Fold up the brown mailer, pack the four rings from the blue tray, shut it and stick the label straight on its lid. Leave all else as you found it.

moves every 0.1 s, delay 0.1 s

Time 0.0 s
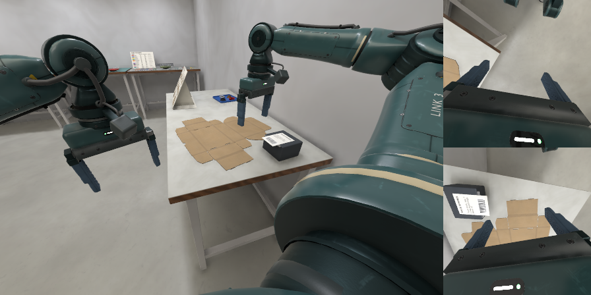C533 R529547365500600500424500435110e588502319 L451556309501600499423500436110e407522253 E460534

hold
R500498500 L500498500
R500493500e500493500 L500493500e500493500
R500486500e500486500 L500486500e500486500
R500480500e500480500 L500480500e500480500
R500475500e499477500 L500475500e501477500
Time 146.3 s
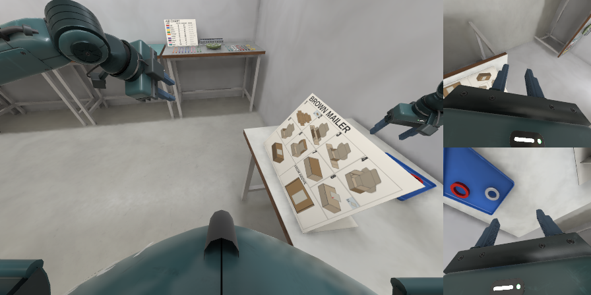C544 R654585355512594531406501535078e631535264 L467543355530569566496432573035e386520282 E500545

hold
hold
hold
R506507499501500500500
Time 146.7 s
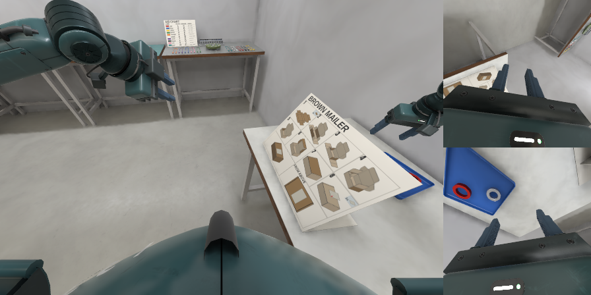C544 R654585355512594531406501535078e631535264 L467543355529569566496432573035e386520282 E500545

R513517498502500499500
R524532496503500499500
R530542496505499499500
R535548495506499498500
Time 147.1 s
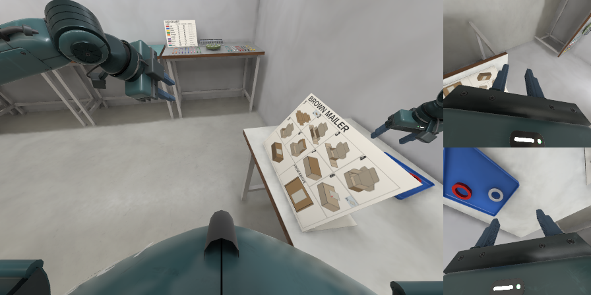C544 R661594354513593534406500535078e632539263 L467543355530569566496432573035e386520283 E500545

R535546494505499498500
R527535495504500498500
R518523497503500498500
R508511499502500499500
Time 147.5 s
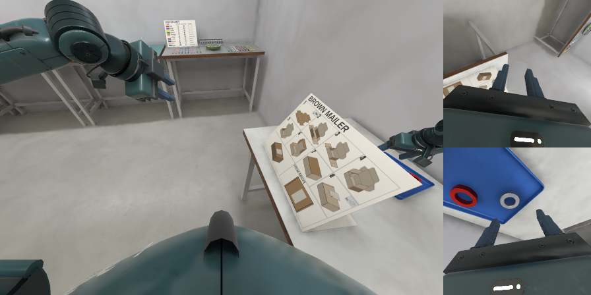C544 R673610352515591539406500534078e631544265 L467543355529569566496432573035e385520282 E500545

hold
R501500500
hold
hold
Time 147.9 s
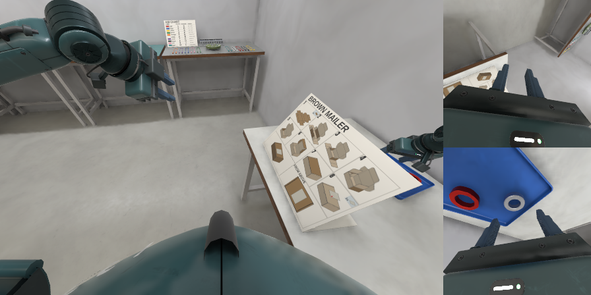C544 R675613351515590541406500534078e630545265 L467543355529569566496432573035e386520283 E500545

hold
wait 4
R500507500
R501515501500500500489
R501524502
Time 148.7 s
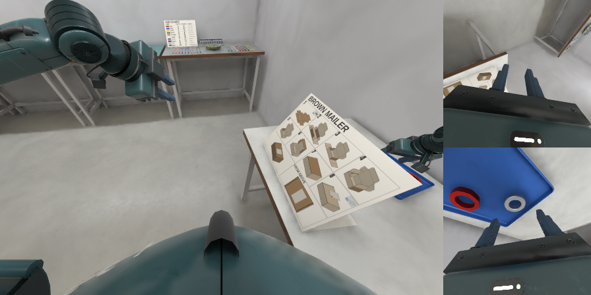C544 R675615352515590541406500534074e630547266 L467543355529569566496432573035e386520283 E500545

R500528502
R500525500
R500518500
R500509500
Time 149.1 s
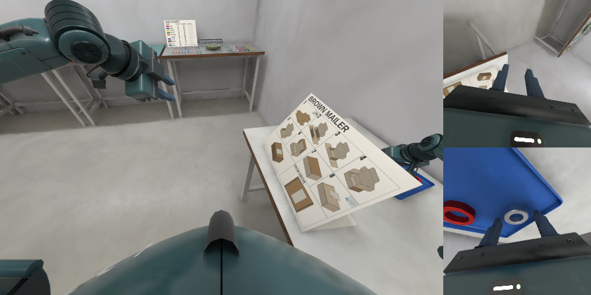C544 R675624352515590541406500534067e627551270 L467543355529569566496432573035e386520282 E500545

R500504500
hold
hold
hold
R500500500500500500460
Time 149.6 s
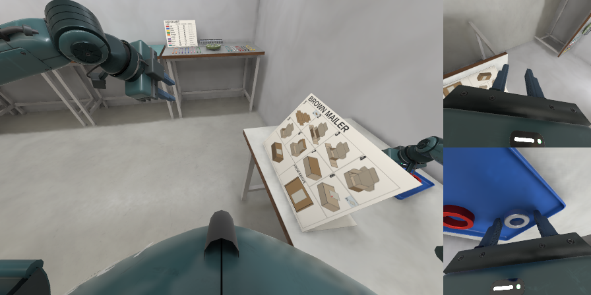C544 R675626352515590541406500534067e626553271 L467543355529569566496432573035e386520283 E500545

R500500500500500500460
R500500500500500500460
R500500500500500500460
R500500500500500500490
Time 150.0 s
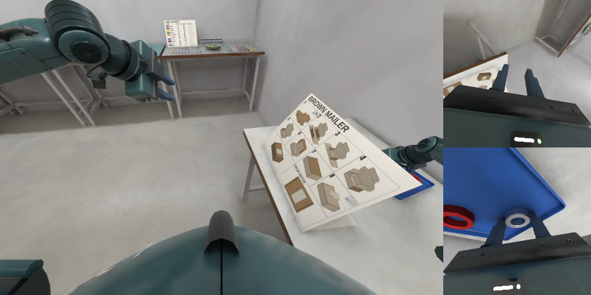C544 R675626352515590541406500534051e626553271 L467543355529569566496432573035e386520283 E500545

R500500500500500500490
R500500500500500500490
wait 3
R500493500
R500485500
R496472500e510481489
R490462500499500501500
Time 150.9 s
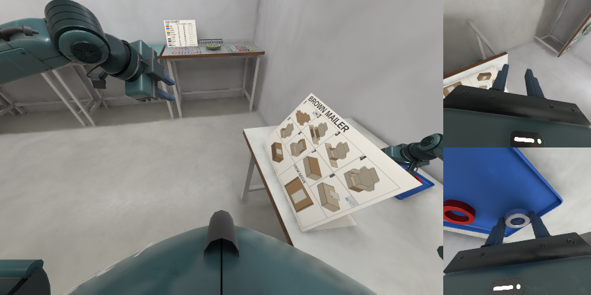C544 R675622352515590541406501534050e627551270 L467543355529569566496432573035e386520282 E500545

R478454501498500502500
R467453501497500503500
R458453502497500503500
R454454502496501503500
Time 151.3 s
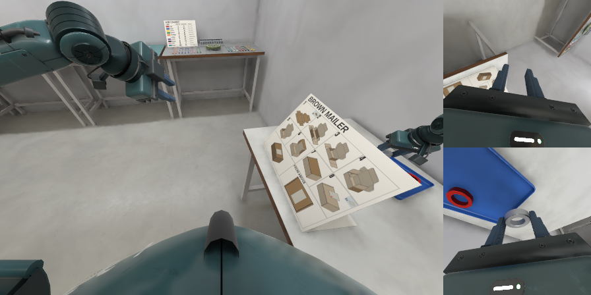C544 R665604352513591538406499534050e632542262 L467544355529569566496432573035e385520282 E500545

R451454502495501503500
R451453502495500504500
R450453502496500504500
R450454502496500504500e496487511 Le500501500
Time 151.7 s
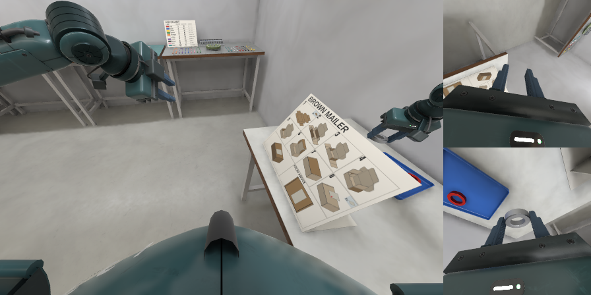C544 R645585353510594533406497535050e633537260 L467544355529569566496432573035e386520282 E500545

R453457502496500503500
R459461502496500503500
R471473501
R483485500498500502500
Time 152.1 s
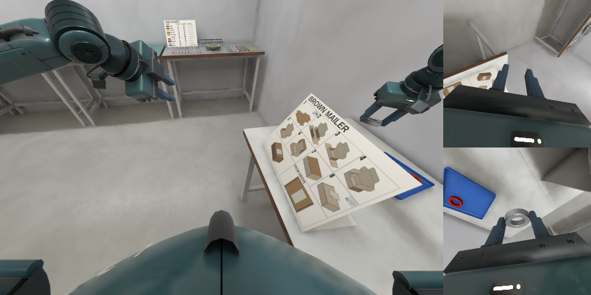C544 R626566354506596528407495536050e631531265 L467543355529569566496432573035e386520282 E500545

R493494500
hold
hold
hold
B495501495
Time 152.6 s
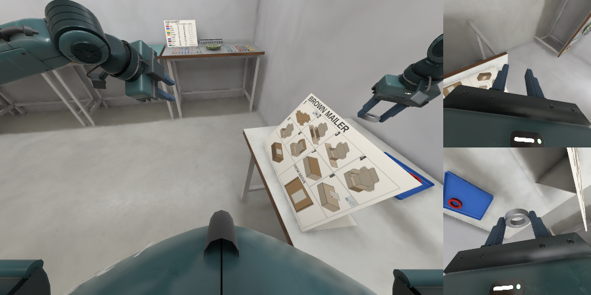C544 R624565354505596527407495536050e630531266 L467543355529569566496432573035e386520283 E500545

B483505482
B468509464
B456513451
R500498497 B452514447
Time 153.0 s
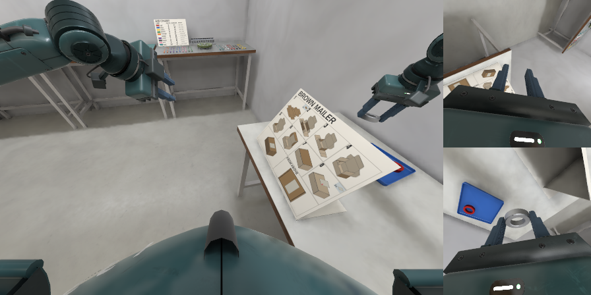C544 R625565353505596526407495536050e630531271 L467544355530569566496432573035e385520282 E500545

B458513453
B471509467
hold
hold
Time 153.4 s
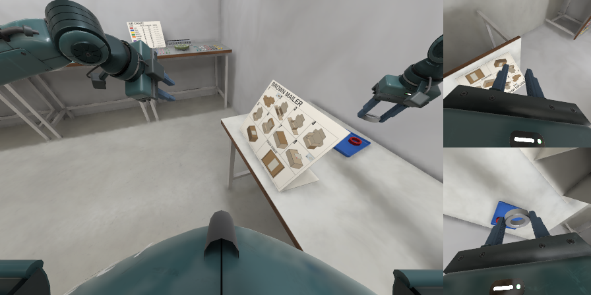C544 R624565354505596527407494536050e631531267 L467543355529569566496431573035e386520283 E500545

hold
hold
hold
hold
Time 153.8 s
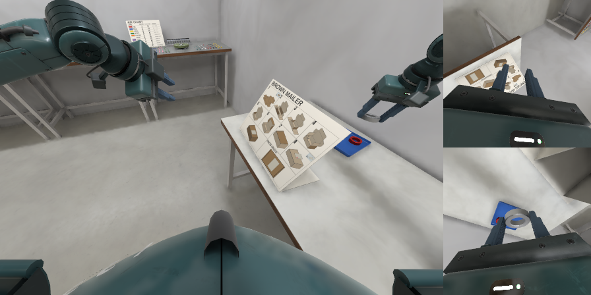C544 R624565354505596527407495536050e630531267 L467543355529569566496432573035e386520283 E500545

hold
hold
hold
B499499499
B495496492
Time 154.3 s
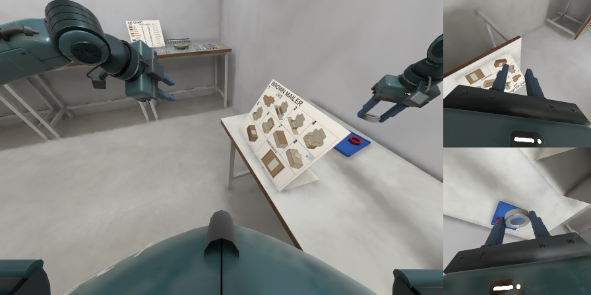C544 R624565354505596527407495536050e630531266 L467543355529569566496432573035e386520283 E500545

B487491479
B477485465
B468479452
B461474441
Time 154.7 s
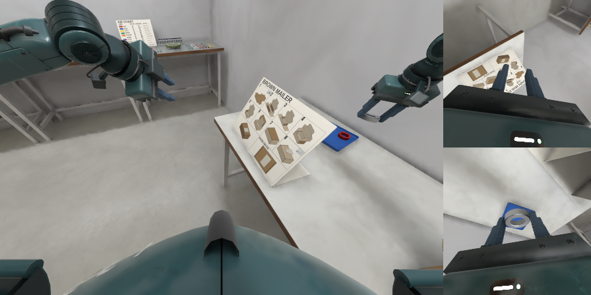C544 R624565353505596526407495536050e631531266 L467544355530569566496432573035e386520282 E500545

B456471431
B452469426
B449469423
B448468423
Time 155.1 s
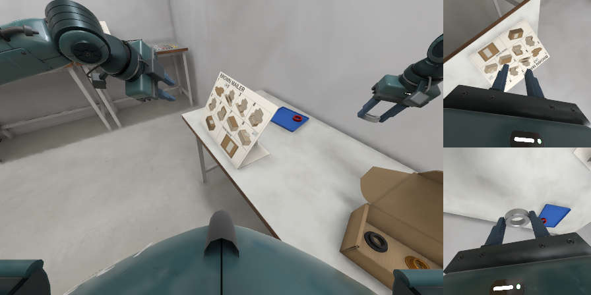C544 R624565353505596527407495536050e633531260 L467544355529569566496432573035e389520283 E500545

B450469425
B455471431
B461475439
B468479449
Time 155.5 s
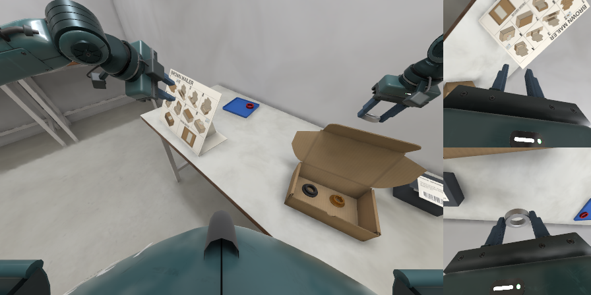C544 R624565354504596527407494536050e630531266 L466543355529569566496432573035e385520283 E500545

B475484461
B484490475
B493495489
hold
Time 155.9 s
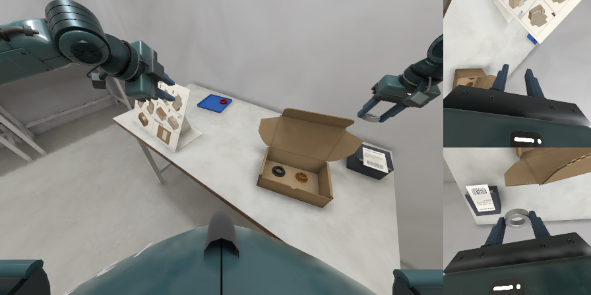C544 R624565354504596527407494536050e630531266 L466543355529569566496432573035e385520283 E500545

hold
hold
hold
hold
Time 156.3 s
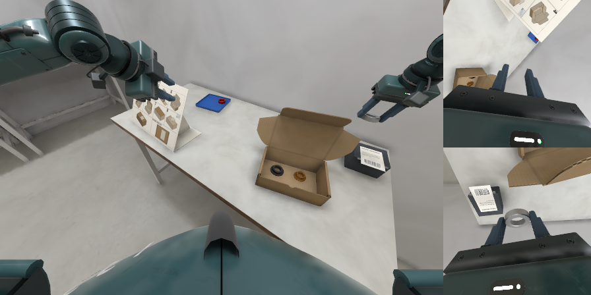C544 R624565354505596527407495536050e630531266 L467543355529569566496432573035e386520283 E500545

hold
hold
R494501492
R487502483499500500500
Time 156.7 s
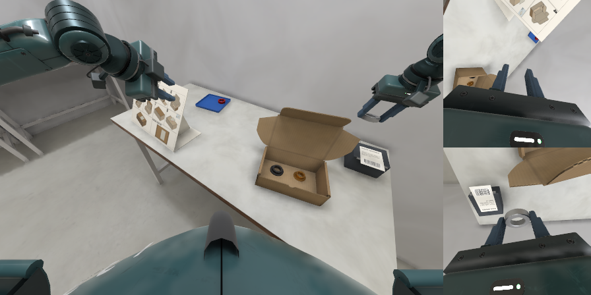C544 R624565353505596527407495536050e630531266 L467544355529569566496432573035e386520283 E500545

R475504471498500500500
R465508463497500500500
R457517463497500500500
R452526467496500500500
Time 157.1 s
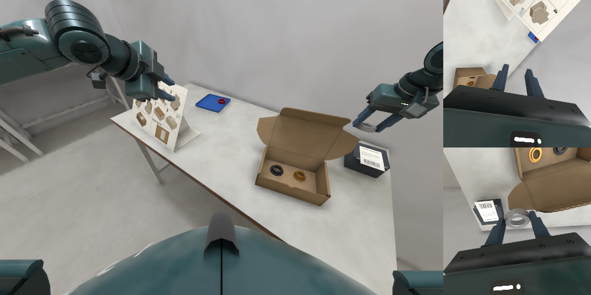C544 R613568341506597525407496536050e633532259 L467544355530569566496432573035e386520283 E500545

R450534474496500501500
R449538480496500501500
R447539487496500500500
R445538493496500500500e488505533
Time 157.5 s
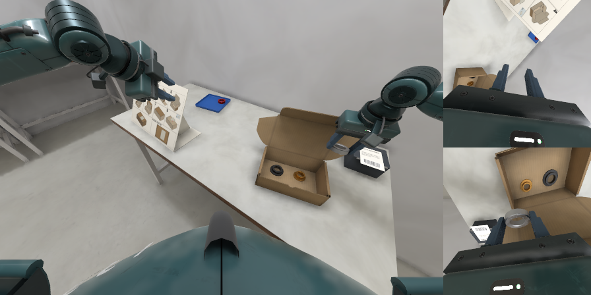C544 R590584331506598519407498537050e633535261 L467543355529569566496432573035e385520283 E500545

R443537499497500500500
R443535503497500500500
R447536504497500501500
R455538504498500501500
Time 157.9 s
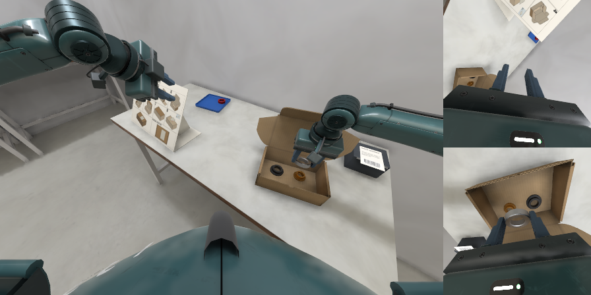C544 R569597331506599515407500537050e626538274 L467543355529569566496432573035e386520283 E500545

R469544503499500500500
R482548502e483520516
R492546501e491516507
R498539500500499501500
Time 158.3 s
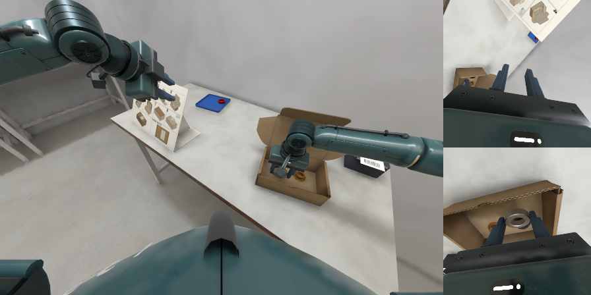C544 R557616332506599513407501537050e617546286 L467543355529569566496432573035e386520282 E500545

R500529500
R500519500500500500515
R500509500500500500512
R500504500500500500500
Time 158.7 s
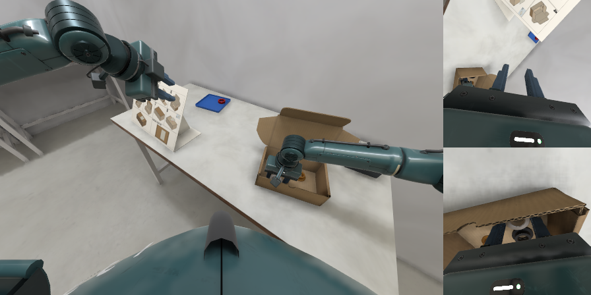C544 R557627332506599513407501537056e615551287 L467544355529569566496432573035e386520283 E500545

hold
hold
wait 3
R501492500
R501482500
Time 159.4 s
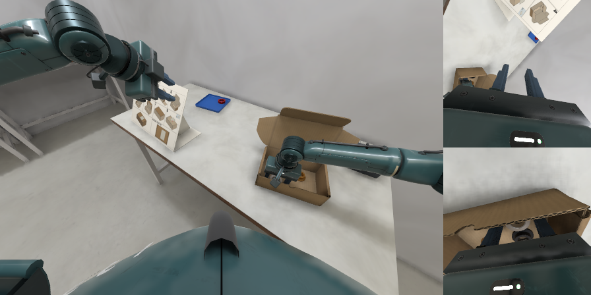C544 R557627332506599513407501536062e615552287 L467544355529569566496432573035e386520283 E500545

R500466500
R501456499
R510454499
R522460498501500499503e517478484
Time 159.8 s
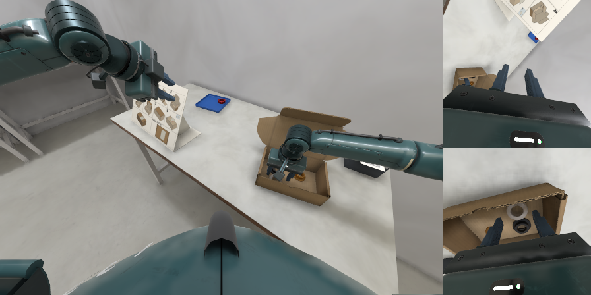C544 R558612332505599513407500536062e619545284 L467544355530569566496432573035e386520282 E500545

R539472496
R553484495502501499505
R563491494502501499500
R566493494503501499504
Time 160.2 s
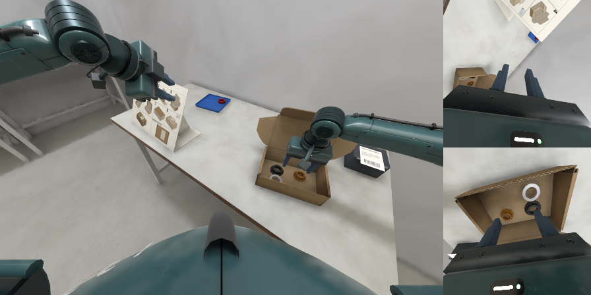C544 R572602330507599515407501537070e626540275 L467544355530569566496432573035e386520282 E500545

R567493494503501499500
R567493496503501498504
R567491499503500498500
R566489501502500498500
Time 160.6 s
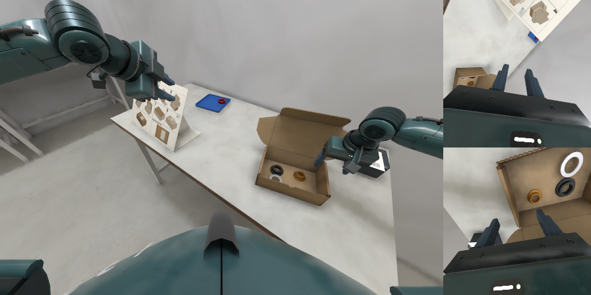C544 R600599328508598519408500538078e635538254 L467543355530569566496432573035e386520283 E500545

R566488502503501499500
R566487503503501499500
R567486503503501498500
R566485503503501498500
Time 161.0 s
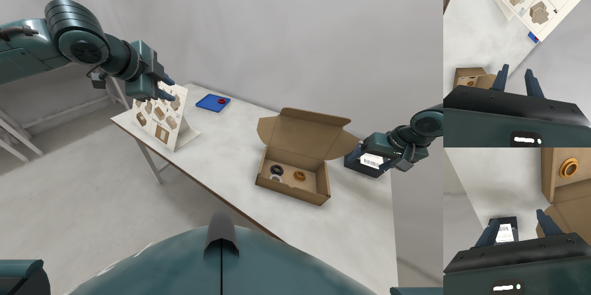C544 R627594329510597523408500539078e637536243 L467543355530569566496432573035e386520283 E500545

R566485504503501498500
R567485504503500498500
R566486503503500498500
R563487501503501498500
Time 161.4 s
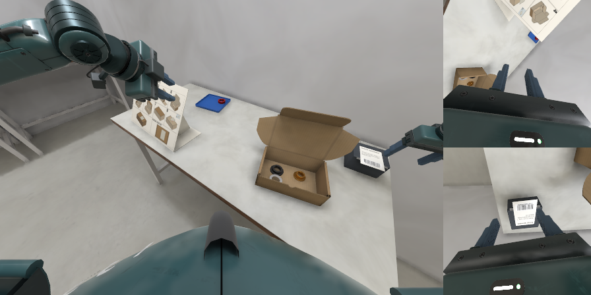C544 R655588330512596527408500539078e637535241 L467543355530569566496432573035e386520283 E500545

R555490500
R543493499502500498500
R527496500
R513498500
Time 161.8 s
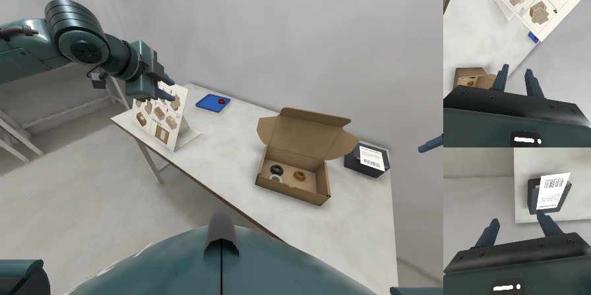C544 R678584330513595530408500540078e636536247 L467543355529569566496432573035e386520282 E500545

hold
R500500501500501500500
hold
hold
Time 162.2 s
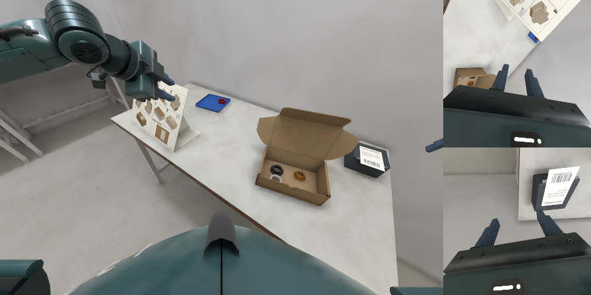C544 R681583330514594530408501540078e636536248 L467543355529569566496432573035e386520283 E500545

R500500500
hold
B502502503
B508506513
B516513527
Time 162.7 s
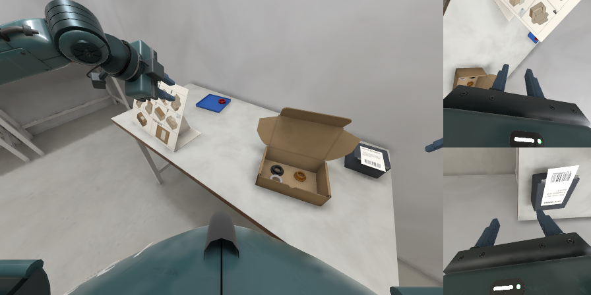C544 R681583330514594530409500540078e636536249 L467543355529569566496432573035e385520283 E500545

B525520542
B532526554
B538531563
B541535570
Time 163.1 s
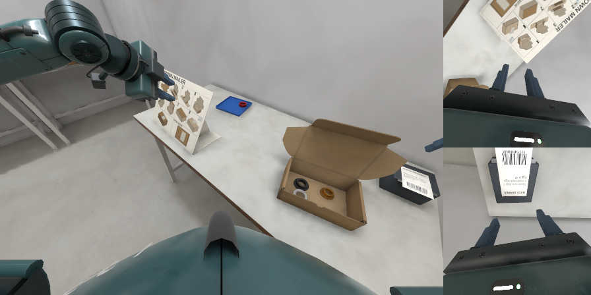C544 R681583330514594530408500540078e638536243 L466543355529569566496432573035e388520283 E500545

B544538576
B544539578
B544538576
B541535571
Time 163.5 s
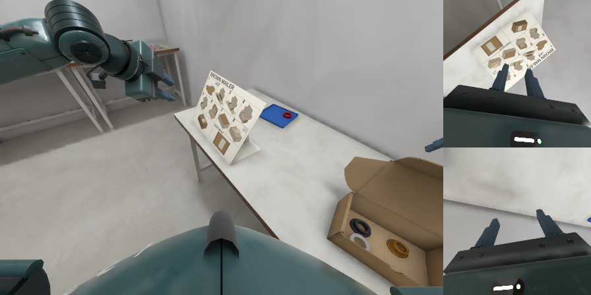C544 R681583330514594530409501540078e639536242 L466544355529569566496432573035e389520283 E500545

B537531564
B532526555
B525520543
B517514529
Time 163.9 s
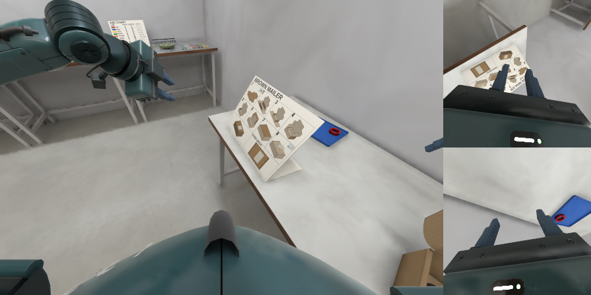C544 R681583330514594530409501541078e638536244 L467544355530569566496432573035e388520283 E500545

B508507514
hold
hold
hold
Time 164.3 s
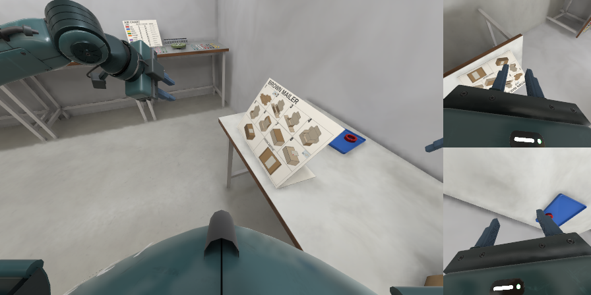C544 R681583330514594530409501541078e636536248 L467543355530569566496432573035e385520283 E500545

hold
hold
hold
hold
B502500501
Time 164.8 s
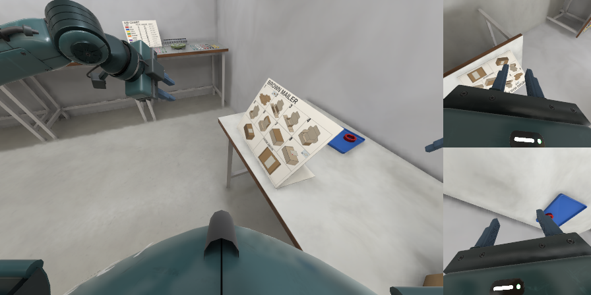C544 R681583330514594530409501540078e636536248 L467543355529569566496432573035e386520283 E500545

B510499508
B525499520
B541499532
B553499540
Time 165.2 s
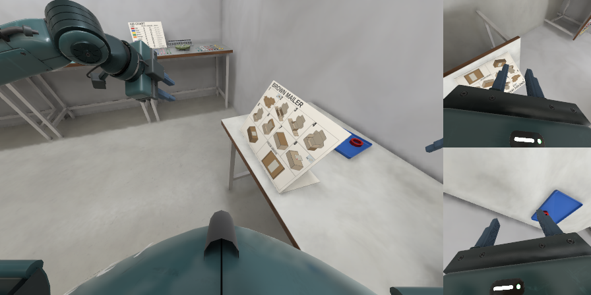C544 R681583330514594530409500540078e636536249 L467543355529569566496431573035e385520283 E500545

B559499545
B559499545
B554499542
B545499535
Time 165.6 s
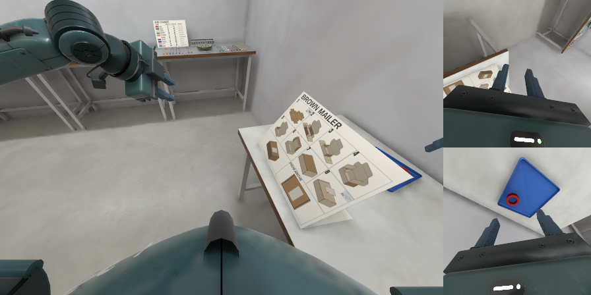C544 R681583330514594530409501540078e636536243 L467544355529569566496432573035e386520281 E500545

B531499524
B515499512
hold
hold
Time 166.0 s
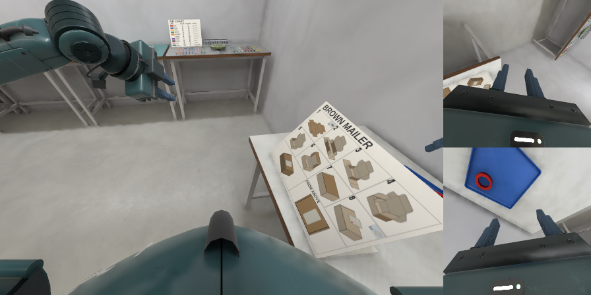C545 R681583330514595530409501540078e636536248 L467544355530569566496432573035e386520282 E500545

hold
hold
hold
hold
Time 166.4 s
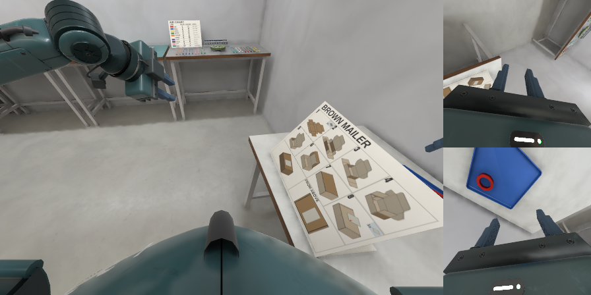C544 R681583330514594530409501540078e636536248 L467544355529569566496432573035e386520282 E500545

R505508495
R512519490501500499500
R521533483503501499500
R528543477504501499500
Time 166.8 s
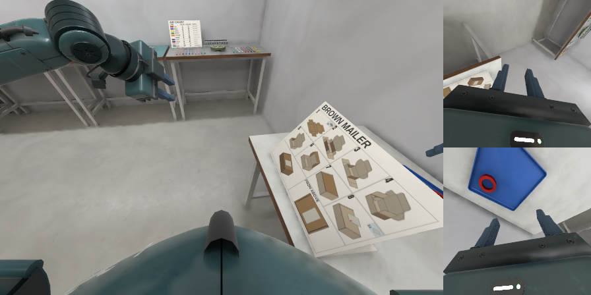C544 R684588327515594531409501540078e636536247 L467543355529569566496432573035e386520282 E500545

R532549473504501498500
R531548474503500498500
R525538480503500498500
R517525487
